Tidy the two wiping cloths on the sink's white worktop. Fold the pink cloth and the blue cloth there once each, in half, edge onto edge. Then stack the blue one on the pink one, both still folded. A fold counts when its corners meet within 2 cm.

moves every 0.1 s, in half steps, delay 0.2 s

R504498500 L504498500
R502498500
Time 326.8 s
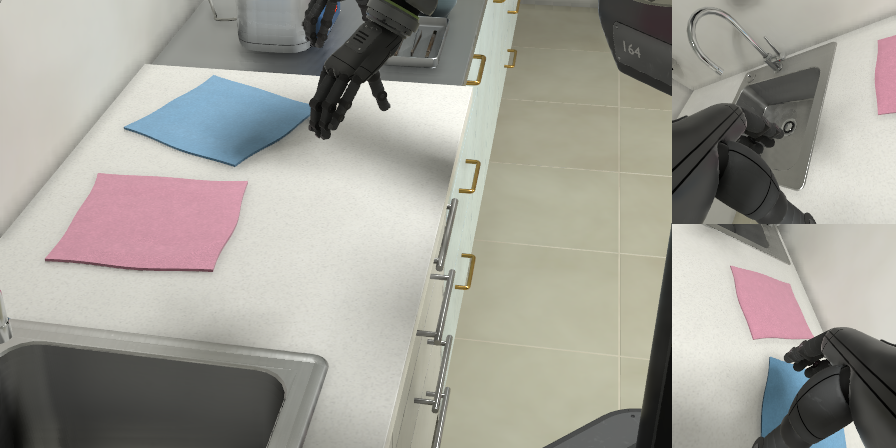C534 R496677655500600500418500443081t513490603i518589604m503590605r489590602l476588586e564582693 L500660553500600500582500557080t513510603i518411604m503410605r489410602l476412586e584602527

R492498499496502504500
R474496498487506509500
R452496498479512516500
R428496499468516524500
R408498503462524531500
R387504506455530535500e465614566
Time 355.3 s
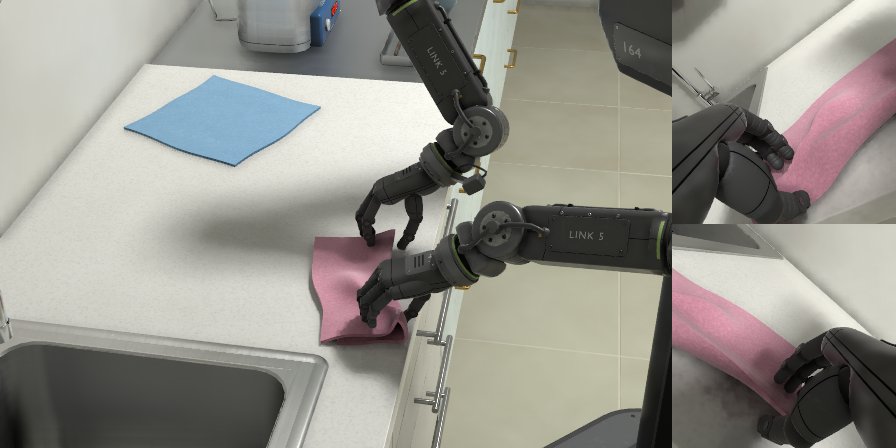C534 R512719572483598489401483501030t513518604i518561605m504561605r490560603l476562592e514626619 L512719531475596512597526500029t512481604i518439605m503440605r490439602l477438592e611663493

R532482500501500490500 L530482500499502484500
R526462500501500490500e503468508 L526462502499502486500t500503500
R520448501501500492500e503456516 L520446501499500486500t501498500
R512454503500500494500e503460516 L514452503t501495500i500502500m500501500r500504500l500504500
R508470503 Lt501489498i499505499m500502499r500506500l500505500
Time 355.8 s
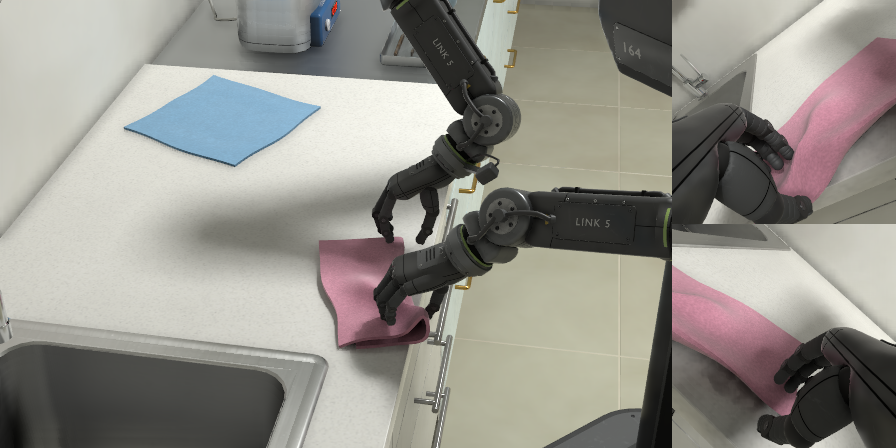C534 R518716571490599489400490501029t513518604i518560605m504561605r490560603l476562592e514624620 L518716531486598512599515499033t512486605i518439605m503440605r490439602l477438592e612657490

R504486500500500498500 Lt500498500i499500500m500499500r500499500l500499500
R502494500 L502494500500500498500i500498500m500499500
hold
L502498502
hold
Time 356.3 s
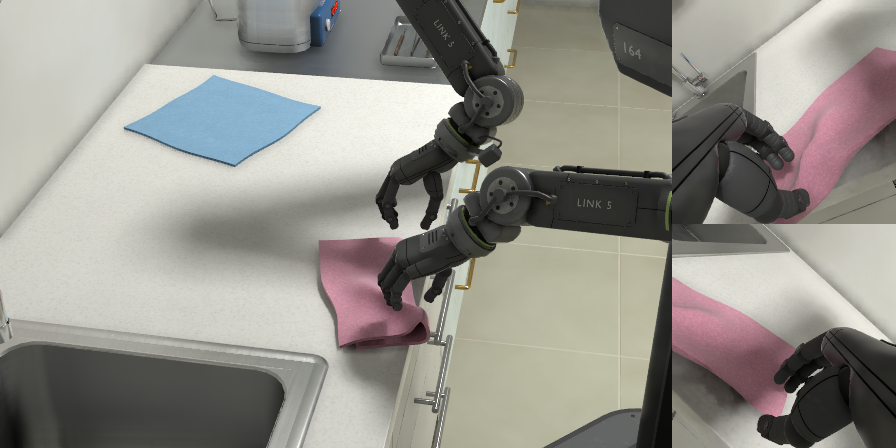C534 R519711571493599489400493501029t513518604i518560605m504561605r490560603l476562592e515619622 L520711531489599512599511499027t512480604i517440605m503440605r490440602l476439592e612653489

R502500502
hold
R500502502 L500500502
L498500502
L498500502
R500500502
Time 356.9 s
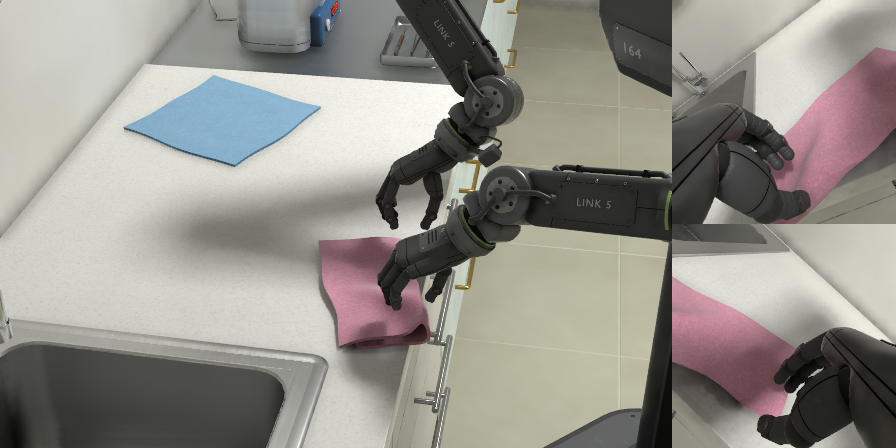C534 R519711571493599489400493501029t513518604i518560605m504561605r490560603l476562592e515619622 L520711531490599512599511499028t512481605i518440605m503440605r490439602l476438592e611652489

hold
hold
hold
R481496519t500494500i500506500m500505500r500506500l501506500 L498496506t500505500i500496500m500495500r500495500l500495500
R457494539502498502500t500489500i500511500m500511500r500511500l501512500 L495494510500498500500t500511500i500490500m500489500r500490500l500490500
R429492561502496502500t500484500i500516500m500515500r500516500l500515498 L491490515500496498500t500515500i500485500m500485500r500486500l500485499
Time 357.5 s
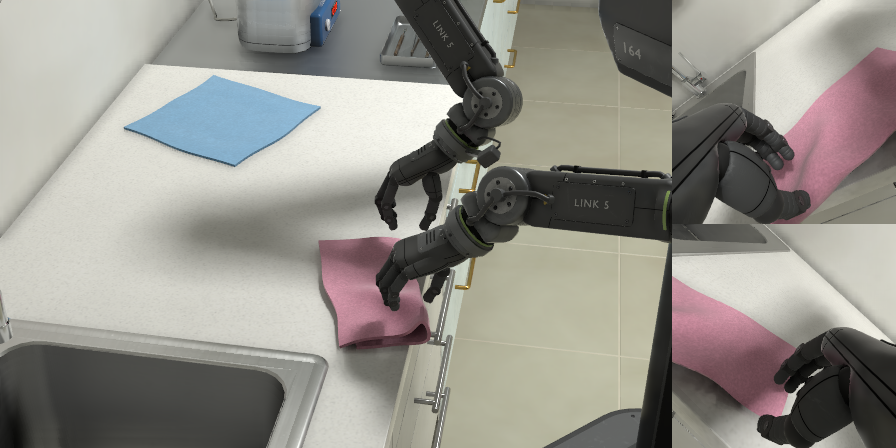C534 R519711571493599489400493501030t513518604i518560605m504561605r490561603l476562592e515620622 L519711531490599512599511499029t512481605i518439605m503440605r490439602l476438592e611652490

R410492575504496502500t500487500i500513500m500513500r500513499l500511498e483500615 L487488519500494498500t500514500i500486500m500486500r500486500l500487498
R399492585504496504500l500506498e483520647 L484488521500492498500
R395492590504496504500t500496500l500503499e492542662 L484488521500492498500
R393494590504494504500r500501500e503558671 L486488521500492498500r500499500
R393494592504494506500e516560660 L487488519500494498500
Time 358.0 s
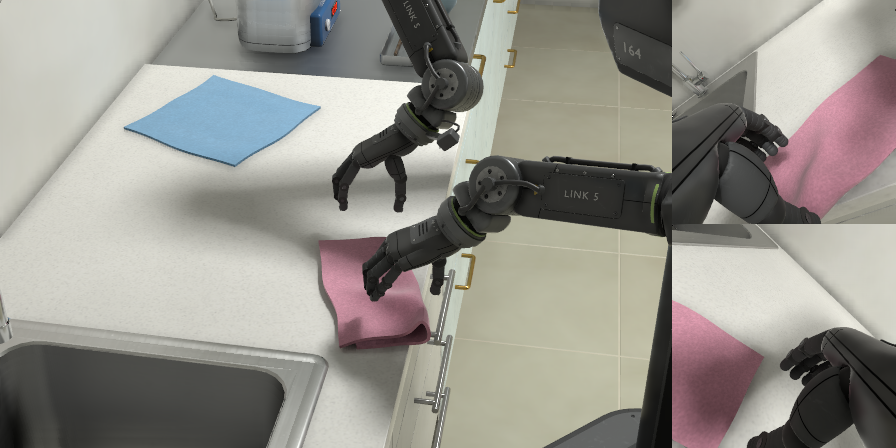C534 R504710583492599490400492498065t512501605i518578605m504578605r490578602l477579590e512619639 L517710534490599512600510502064t512499605i518422605m503422605r490421602l476420590e608652491

R393494592506496506500e527564646 L487486519500494498500
R395496592506496506500e535564627 L487486519500494498500
R395496590506496506500e540560613 L487486519500494498500
R395496590504496506500e539550593 L487486519500492498500
R395496590504496506500e535532573 L485486519500492498500
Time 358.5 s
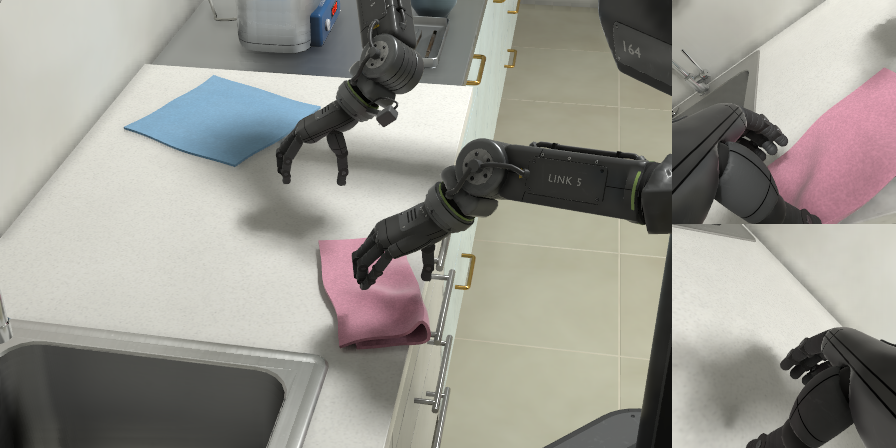C534 R484709601490599493401489494066t512500605i518579605m504579605r490579602l477579590e515630669 L514708537491599512599508507066t512500605i518421605m503421605r490421602l476420590e604652493

R395496590504496506500 L485486519500492498500
R395496588506494506500 L487486519500494498500
R395498586 L487488519500494496500
R397502587504496504500 L487488519500494496500
R397508585504496504500 L487488519500494498500
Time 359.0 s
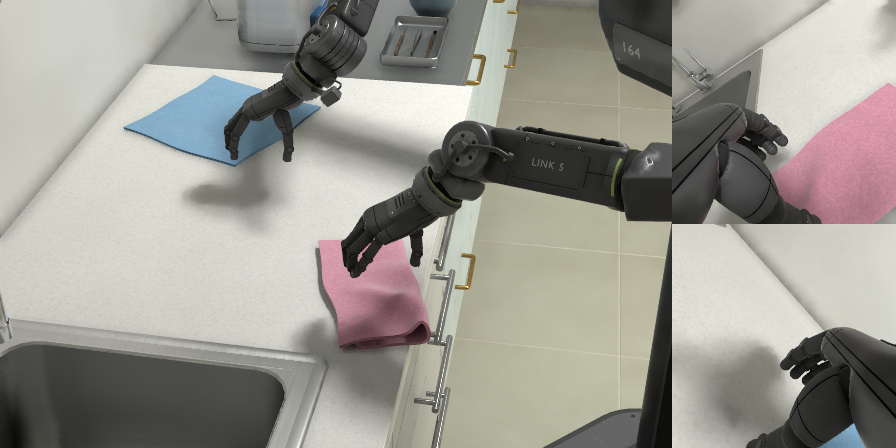C534 R463709618487599496401487491066t512500605i518579605m504579605r490579602l477579590e522636684 L510705541492599511599506512066t512500605i518421605m503421605r490421602l476420590e600651497

R404518581 L487488517500494498500
R410524574502498504500 L489488517500494498500
R423524562502498504500 L491488515500494498500
R438522550 L493490512
R460514531
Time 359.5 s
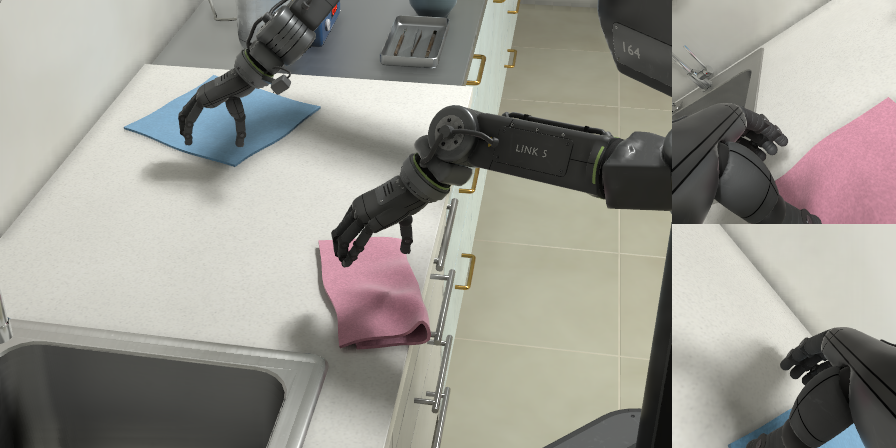C534 R443712634486599497402485488066t512500605i518579605m504579605r490579602l477579590e523638685 L507703545494599511599504516066t512500605i518421605m503421605r490421602l476420590e596650500

L500496504500498500500
hold
R500498500
hold
hold
